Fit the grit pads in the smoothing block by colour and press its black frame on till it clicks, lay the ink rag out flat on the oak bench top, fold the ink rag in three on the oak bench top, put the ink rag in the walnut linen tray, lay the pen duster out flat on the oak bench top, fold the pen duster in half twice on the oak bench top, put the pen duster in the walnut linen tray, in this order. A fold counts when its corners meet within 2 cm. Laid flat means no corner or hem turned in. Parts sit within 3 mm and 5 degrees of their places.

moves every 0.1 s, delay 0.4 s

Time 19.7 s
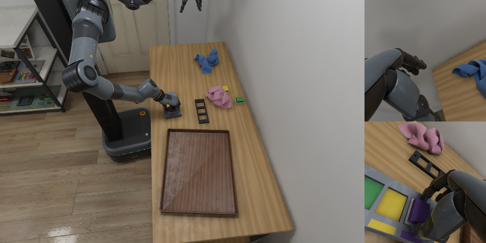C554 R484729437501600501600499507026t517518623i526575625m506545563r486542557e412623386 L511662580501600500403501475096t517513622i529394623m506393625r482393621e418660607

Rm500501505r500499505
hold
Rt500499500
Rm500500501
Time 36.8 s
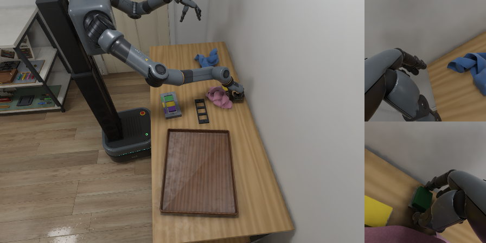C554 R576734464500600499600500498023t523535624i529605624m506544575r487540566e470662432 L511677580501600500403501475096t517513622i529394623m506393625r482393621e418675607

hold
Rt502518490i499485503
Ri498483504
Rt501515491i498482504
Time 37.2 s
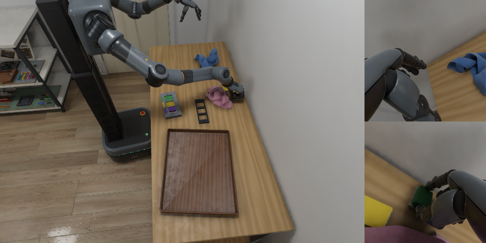C554 R576734464500600499600500498008t526549619i529604624m506544575r487540566e470662432 L511677580501600500403501475096t517513622i529394623m506393625r482393621e418675607

hold
hold
hold
R500497500
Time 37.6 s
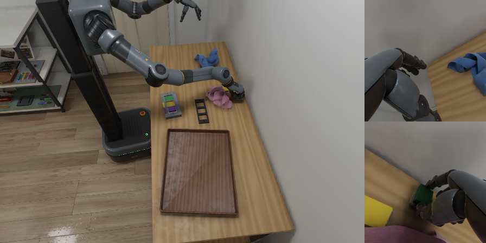C554 R576734464500600499600500498007t526552618i529607623m506544575r487540566e470662432 L511677580501600500403501475096t517513622i529394623m506393625r482393621e418675607

R499494500
R498490500
R496489500e499494490
R495488501
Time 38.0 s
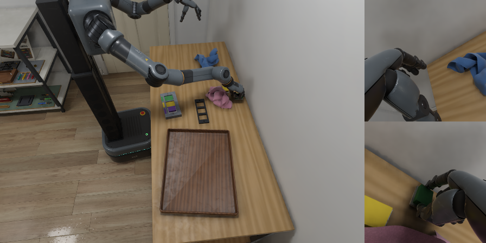C554 R576734464500600499600500498007t525551618i529606623m506544575r487540566e470662432 L511677580501600500403501475096t517513622i529394623m506393625r482393621e418675607

R495488500
R495491500
R496494500
hold
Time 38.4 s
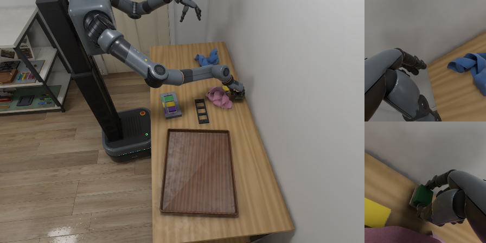C554 R575730464500600499600500498007t525551618i529606623m506544575r487540566e470660430 L511677580501600500403501475096t517513622i529394623m506393625r482393621e418675607

hold
hold
R500497500 L500498500
R499490500e501490499 L500491500e500492500
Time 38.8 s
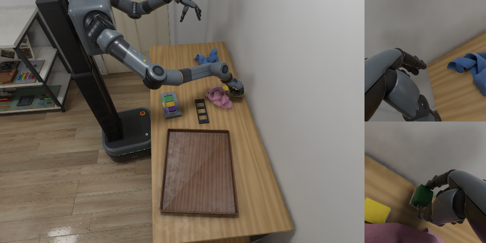C554 R573726464500600499600500498007t525551618i529606623m506544575r487540566e469659426 L511677580501600500403501475096t517513622i529394623m506393625r482393621e418675607

R499482500e501481499 L500482500e500483500
R500476500500499500500e501477500 L499476500e501477500
R499475501e500478500 L499475500e501477500
R500475501e500478500 L500476500e501477500
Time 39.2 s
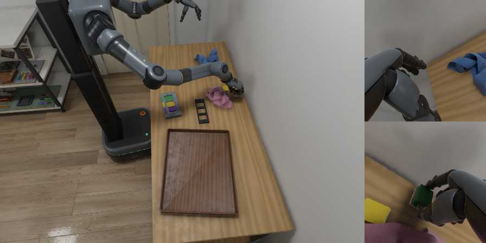C554 R573726465500600499600500498007t525551618i529606623m506544575r487540566e469659426 L511676580501600500403501475096t517513622i529394623m506393625r482393621e418675607

R500481500e500479501 L500481500e499479500
R500489500e500485502 L500489500e497486500
hold
hold
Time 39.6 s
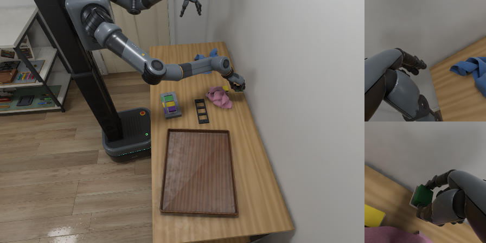C554 R573716465500600499600500499007t525551618i529606623m506544575r487540566e469650425 L511667580501600500403501475096t517513622i529394623m506393625r482393621e418666607

L500500500
hold
hold
R497499500
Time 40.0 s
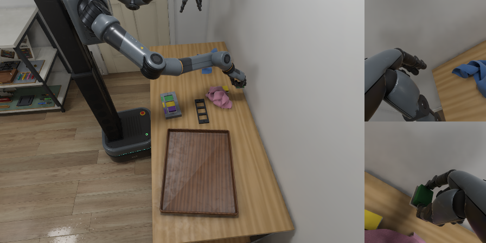C554 R573711465500600499600500499007t525551618i529606623m506544575r487540566e469644426 L511662580501600500403501475096t517513622i529394623m506393625r482393621e418660606

R494499500
R490499499
R487499499
R484499499500499500500
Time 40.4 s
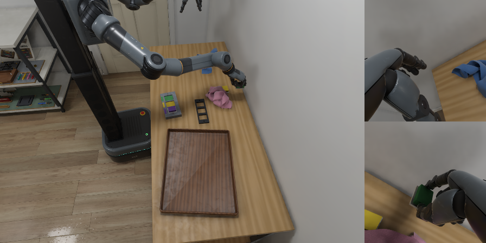C554 R573711465500600499600500499007t525551618i529606623m506544575r487540566e469644426 L511662580501600500403501475096t517513622i529394623m506393625r482393621e418660606

R481499499
R477499499500499499500
R474499499
R471499498500499500500
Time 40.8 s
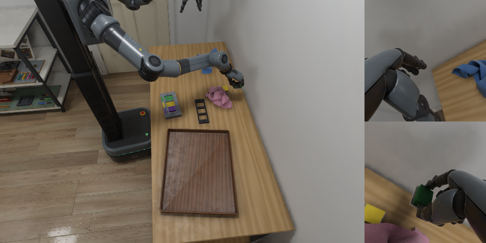C554 R569711464500600499600500499007t525551618i529606623m506544575r487540566e466644422 L511662580501600500403501475096t517513622i529394623m506393625r482393621e418660606

R468499498500498500500
R465500498500498500500e481492478
R465500498500498500500
R465500498500498500500
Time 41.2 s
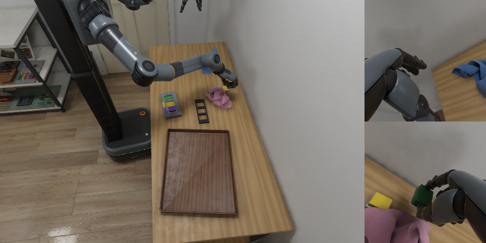C554 R560711464501600499600499500007t525551618i529606623m506544575r487540566e460644415 L511662580501600500403501475096t517513622i529394623m506393625r482393621e418660606

R465500498
R464500498500498500500
R463500497
R464500498500498500500
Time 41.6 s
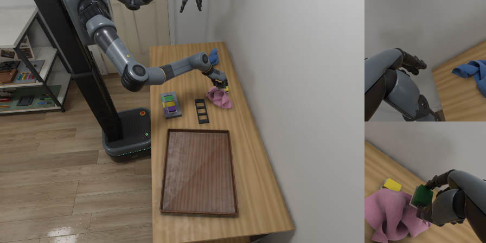C554 R545710463502600499600498503007t525551618i529606623m506544575r487540566e452641405 L511662580501600500403501475096t517513622i529394623m506393625r482393621e418660606

R464500499500498500500
R464500499500498500500e482485487
R464502498500498500500
R463503498500498500500
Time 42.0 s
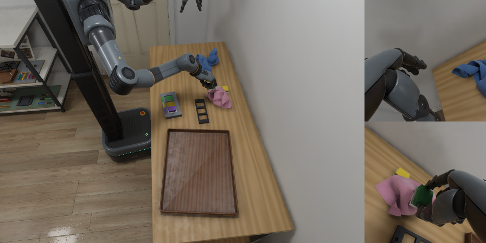C554 R529710461503600499600497506007t525552618i529606623m506544575r487540566e442638398 L511662580501600500403501475096t517513622i529394623m506393625r482393621e418660606

R462504497500497499500
R462505497500497499500
R462506497500498500500e482486493
R463507498500498500500
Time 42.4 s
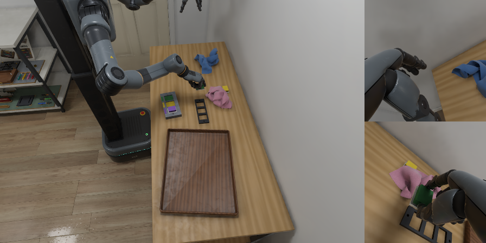C554 R514710460504600499600496509007t525552618i529606623m506544575r487540566e434632392 L511662580501600500403501475096t517513622i529394623m506393625r482393621e418660606

R464508498500498500500
R466508498500498500500
R469508499
R473508499500499500500e488498498
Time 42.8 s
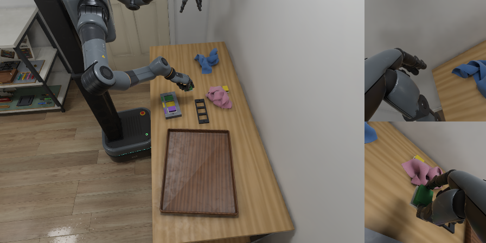C554 R497712459505600499599495512007t525552618i529606623m506544575r487540566e425627388 L511661580501600500403501475096t517513622i529394623m506393625r482393621e418660606

R477508500
R481508501
R484509501
R487511500
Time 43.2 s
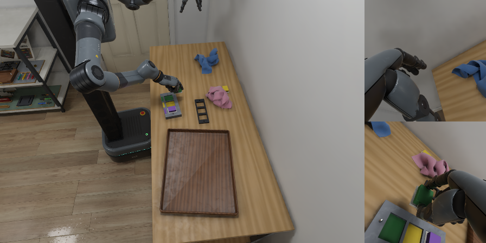C554 R483716458506600499599494515007t525552618i529606623m506544575r487540566e417624386 L511662580501600500403501475096t517513622i529394623m506393625r482393621e418660606

R490510501
R493508501
R495506500
hold
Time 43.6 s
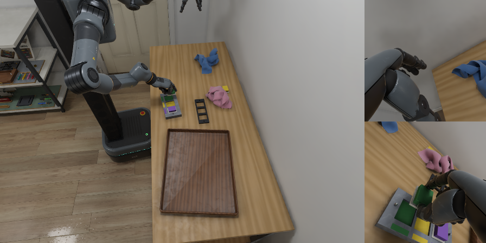C554 R474719458506600499599494515007t525552618i529606623m506544575r487540566e413625386 L511662580501600500403501475096t517513622i529394623m506393625r482393621e418660606

hold
R500500500
hold
hold
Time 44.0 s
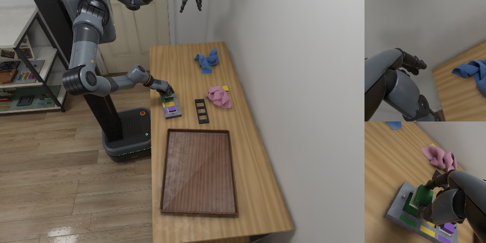C554 R471723458506600499599495515007t525552618i529606623m506544575r487540566e410628386 L511662580501600500403501475096t517513622i529394623m506393625r482393621e418660606

R500501500
R500503500
R500505500501500500500
R499506500
R499507501501501500500
R499506501
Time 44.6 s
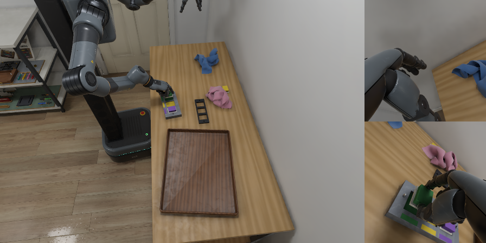C554 R470724458506600499599495515007t525552618i529606623m506544575r487540566e410628386 L511662580501600500403501475096t517513622i529394623m506393625r482393621e418660606

R500505500e502502501
R500503500
R500502500500500501500
R500501500
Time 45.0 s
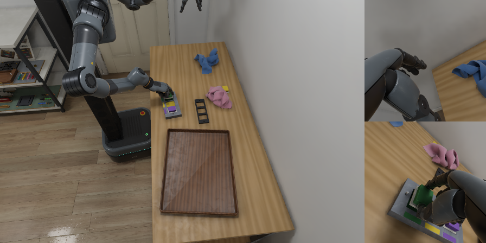C554 R470726458506600501599494515007t525552618i529606623m506544575r487540566e409631387 L511662580501600500403501475096t517513622i529394623m506393625r482393621e418660606

hold
hold
hold
R501500500
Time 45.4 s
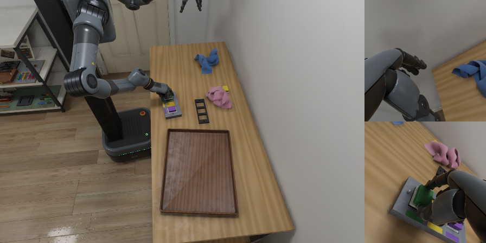C554 R470728458505600501599495514007t525552618i529606623m506544575r487540566e409632387 L511662580501600500403501475096t517513622i529394623m506393625r482393621e418660606

R501501499
R501502499
R500502500
R500502500
R500502500
R500502500
